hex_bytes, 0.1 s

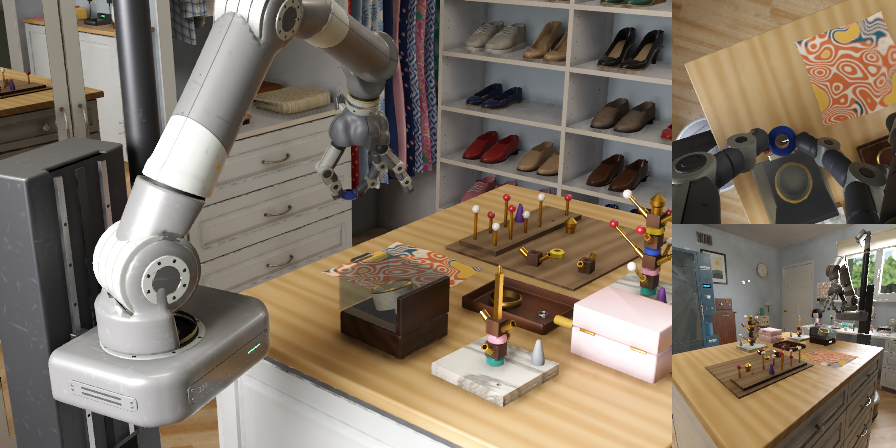R 20 550 1728, -12 95 27, 92 1 38, 27, tips 0 -28 176, 30 109 169, 0 22 177, -30 110 168. Base. Camera 823, -1 34 94, 100 2 0

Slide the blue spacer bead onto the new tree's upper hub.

800800800800800800EB08008008008008008008008008008008008007FF800804
